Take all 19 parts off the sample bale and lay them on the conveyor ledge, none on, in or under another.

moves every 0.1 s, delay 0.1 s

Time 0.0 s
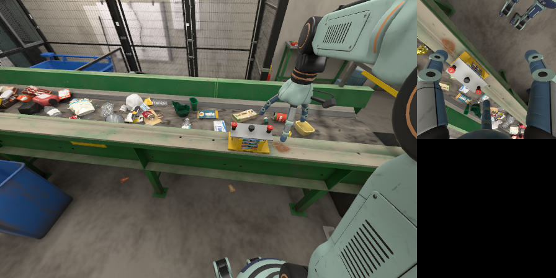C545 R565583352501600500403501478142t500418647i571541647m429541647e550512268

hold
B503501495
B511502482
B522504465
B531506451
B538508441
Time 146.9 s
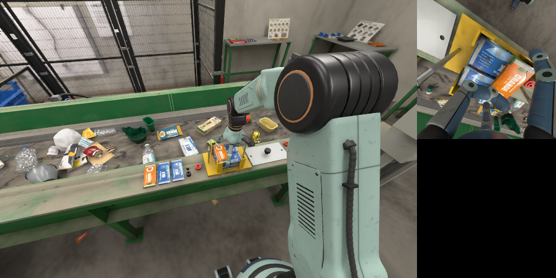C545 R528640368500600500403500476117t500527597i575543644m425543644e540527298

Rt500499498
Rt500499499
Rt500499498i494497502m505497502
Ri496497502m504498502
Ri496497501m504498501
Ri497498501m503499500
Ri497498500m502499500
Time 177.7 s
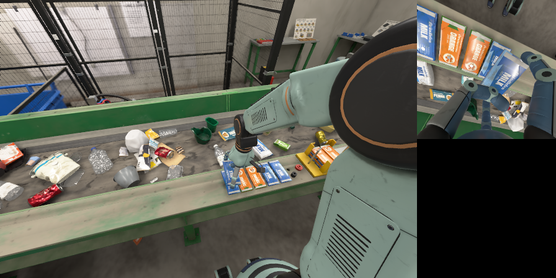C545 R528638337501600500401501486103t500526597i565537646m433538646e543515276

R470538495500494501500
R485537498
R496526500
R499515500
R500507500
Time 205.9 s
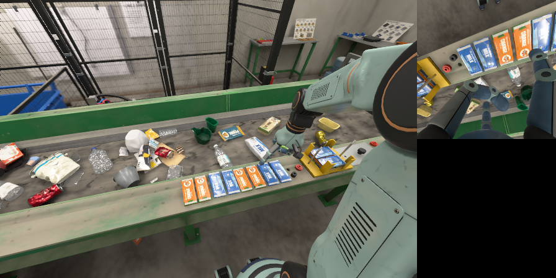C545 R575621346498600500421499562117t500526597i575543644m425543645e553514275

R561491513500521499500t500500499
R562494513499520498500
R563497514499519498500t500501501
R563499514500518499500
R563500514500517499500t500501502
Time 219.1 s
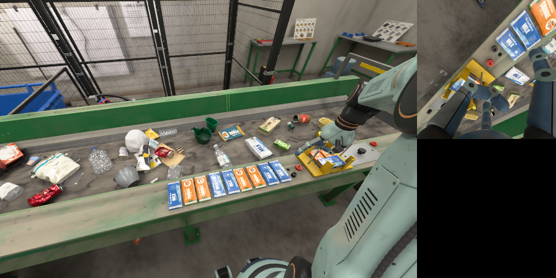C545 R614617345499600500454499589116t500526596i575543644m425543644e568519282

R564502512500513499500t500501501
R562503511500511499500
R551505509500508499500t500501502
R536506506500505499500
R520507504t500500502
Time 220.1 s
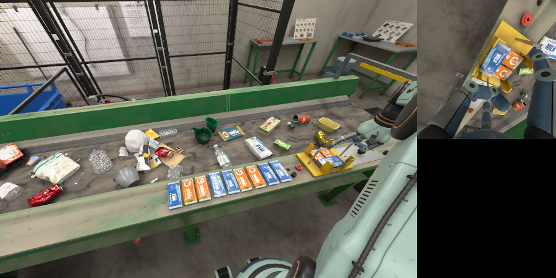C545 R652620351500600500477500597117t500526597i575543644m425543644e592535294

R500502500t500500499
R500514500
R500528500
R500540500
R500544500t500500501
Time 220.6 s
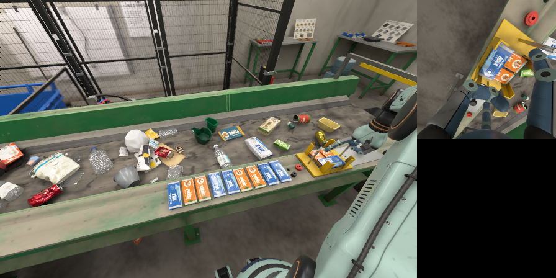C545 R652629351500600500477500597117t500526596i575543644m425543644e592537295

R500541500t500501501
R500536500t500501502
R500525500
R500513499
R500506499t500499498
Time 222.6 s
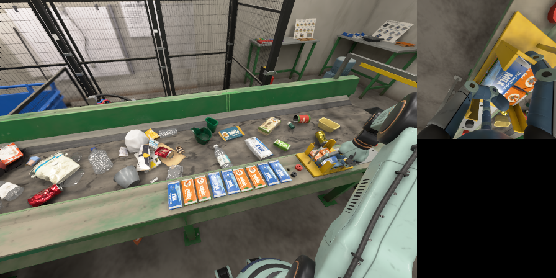C545 R652648351500600500477500597105t500526597i568540646m434537646e597544300

Rt500499499m506497501
Rt500500499i496498501m508497502
Rm510498502
R500498503m511499502
R499495508m511500501
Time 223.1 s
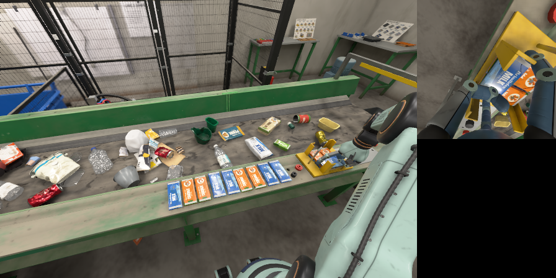C545 R652648351500600500477500597102t500526596i569538645m438535647e597544300

R498489510
R498481510
R498469508
R499458504
R498454500
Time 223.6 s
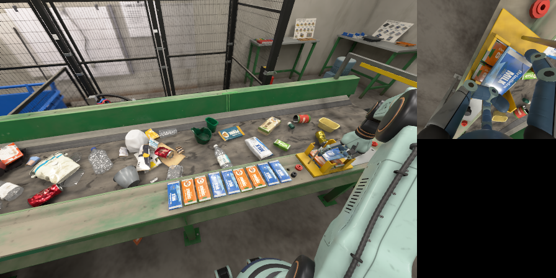C545 R651636356500600500477500597102t500526596i571538645m440536647e595542300

R495454499
R488464497
R480477495
R481490496
R491497498
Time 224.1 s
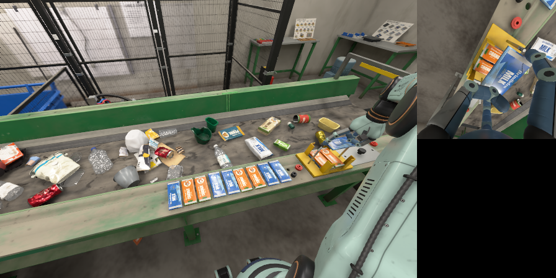C545 R645618354500600500477500597102t500526596i571538645m440536647e588533295

hold
hold
hold
R485500499500498500500
R469500497500496500500
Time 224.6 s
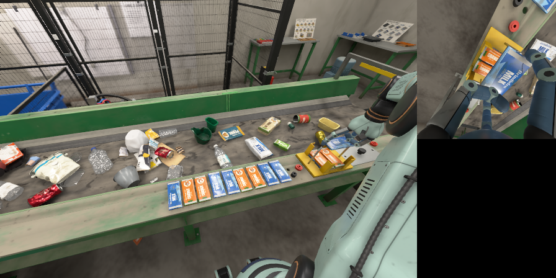C545 R643617354500600500477500597102t500526596i571538645m440536647e586532294

R454499495500493500500
R445499493500491500500
R440500493500489500500
R440500493500488500500
R440501492500487501500
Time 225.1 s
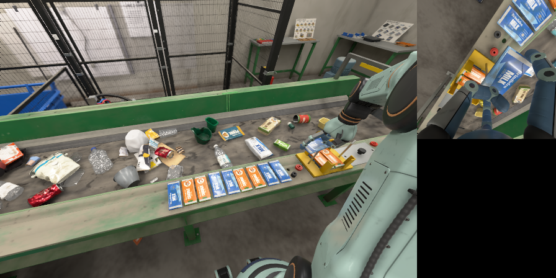C545 R615618351501600500461500592102t500526596i571538645m440536647e571522287

R440503491500486501500
R440505491499485501500
R441507490499484501500
R441508490500484501500
R440509489500483501500
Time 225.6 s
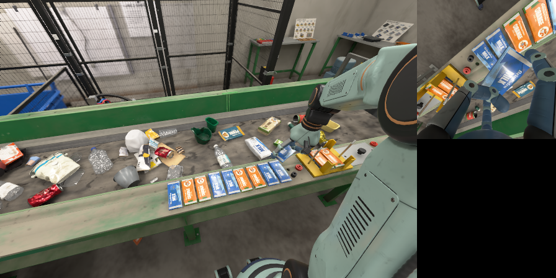C545 R583620346501600500437500578102t500526596i571538645m440536647e557515277

R441509488500483501500
R440508489500482501500
R440508489499482501500
R441509489499483501500
R440510489500482501500
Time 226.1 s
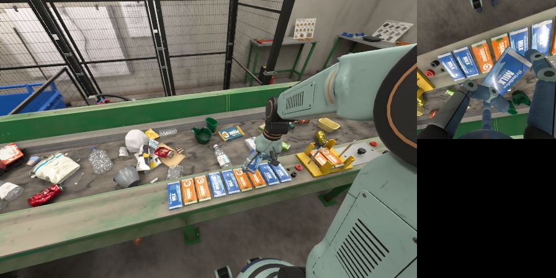C545 R550625340501600500415501553102t500526596i571538645m440536647e548512270

R440509489500482502500
R440509489500482502500
R440509489500482501500
R439509489499483501500
R440510489499484501500
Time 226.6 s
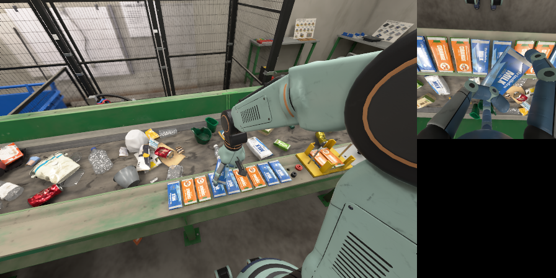C545 R518630334501600500402501522102t500526596i571538645m440536647e542513271

R441510490500485501500
R440509490500485502500
R439509489499486502500
R441510489499487501500
R441511489500488501500
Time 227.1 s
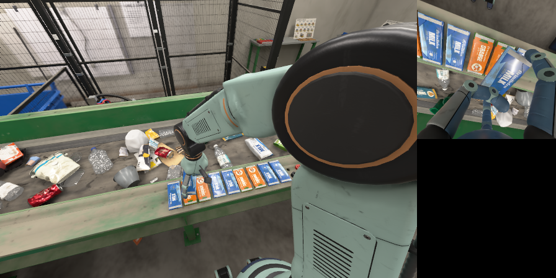C545 R485635328501600500400501494102t500526596i571538645m440536647e530517277

R440513489500489501500
R445521491500491501500
R451530492500493501500
R467535495500496501500
R484536498
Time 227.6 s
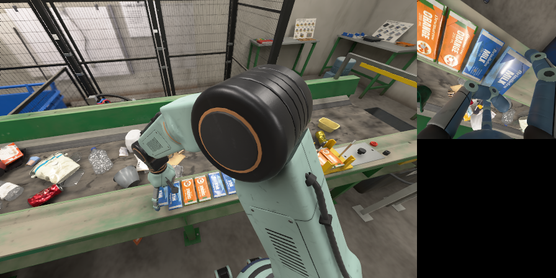C545 R457646322501600500403501476102t500526596i571538645m440536647e511527283

R495527500
R499516500
R500507500500500501500
hold
Rm507499501
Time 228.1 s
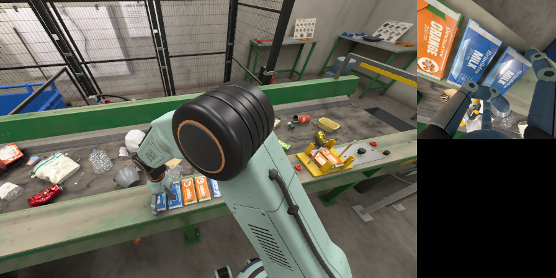C545 R454656322500600500403500476102t500526596i571538645m440536647e505533287

Rm506499500
Rt500500501m505498501
Rm504498500
Ri506504497m498501501
Rt500501501i510505495m500501501
Rt500501502i510506495m503502502
Rt500500501i503502498m502502501
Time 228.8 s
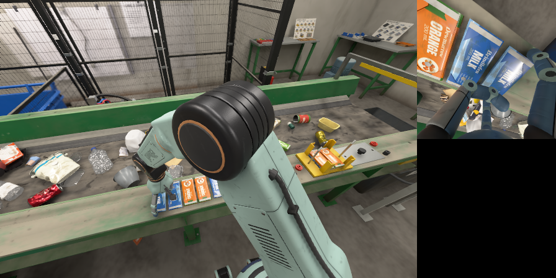C545 R454656322500600500403500476107t500526597i576541643m438536647e505533287

Rt500499498i497499501m502503501
Rt500499499i496497502m499503500
Rt500499498i497498502m497504499
Rm494503499
Rm491502498
Rm493501498
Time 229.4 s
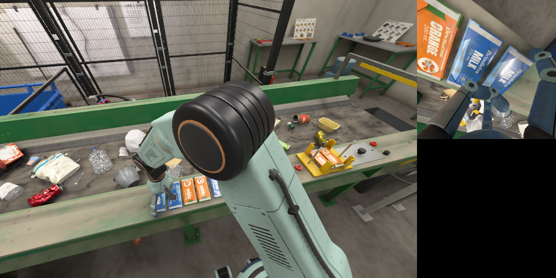C545 R454656322500600500403500476110t500526595i576541643m435541647e505533287

Rm495502498
Rt500501501i499501501
Ri498501502m498501500
R500494500t500501501m498500500
R500483500t500501502m498500500
R507470502500503500500i501501500m498501499
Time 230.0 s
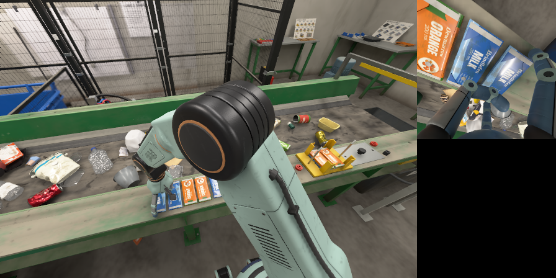C545 R454656322500600500403500476115t500527596i575542644m427543645e505533287

R519461505500507500500i501501500m498501500
R534464508500513500500t500499499
R548474511500517500500
R557483514499521499500
R559488514499524499500t500499498
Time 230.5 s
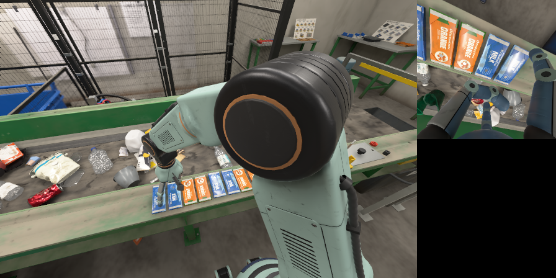C545 R468639325499600500400499494118t500526597i575543644m424544645e520522281

R560490514500526499500
R561490514500528499500t500500499
R560491514500529499500
R561491514500531499500t500500501
R560491514500532499500t500500501
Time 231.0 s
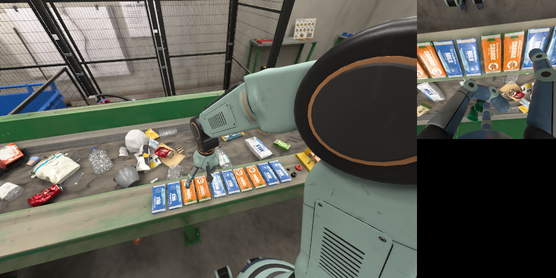C545 R501633333499600500410499543117t500526595i575543644m425544645e536515275

R561490515500534498500t500501502
R560490515499535498500
R561491515500535499500t500501502
R562491515500535499500t500500501
R561491514500536499500t500499499
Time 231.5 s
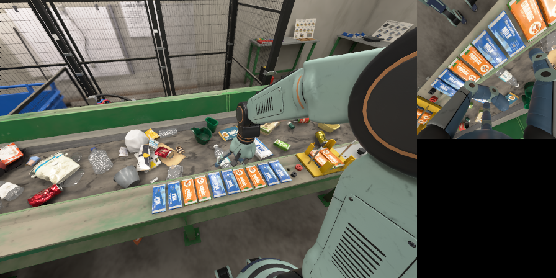C545 R534627340499600500453500588118t500527598i575543644m425544645e545513272

R561491515500536498500
R560491515500535498500
R561491515500535499500t500499498
R561491515500535499500t500500499
R562491515499534499500
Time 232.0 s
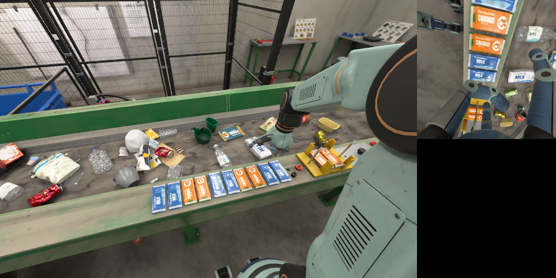C545 R567622347499600500518500598117t500526596i575543644m425544645e552514276

R561492514499533499500
R562494515500532499500
R561496515500530499500t500500501
R561498514500528499500t500501501
R561500515500526498500t500501502
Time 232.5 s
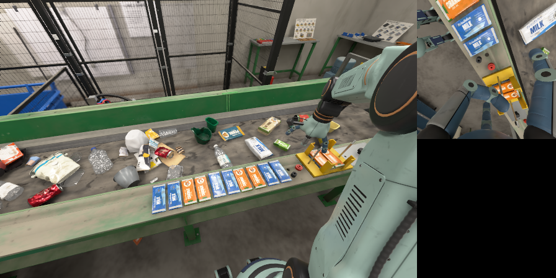C545 R597618354499600500568501573117t500526596i575543644m425544645e564520286

R561501515500524498500
R561501514500522499500
R557502513500519499500t500499499
R552504512501515499500
R538506509501509499500t500499499
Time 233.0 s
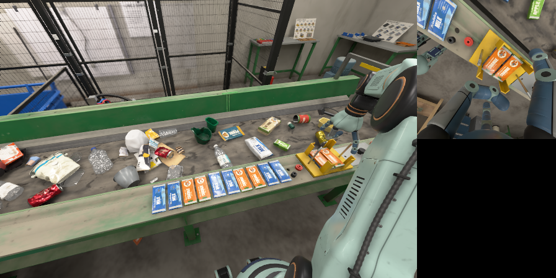C545 R634617362499600499595501531118t500527598i575543644m425544645e582533297

R520508505t500499498
R507507502500501499500
hold
hold
Rt500501501
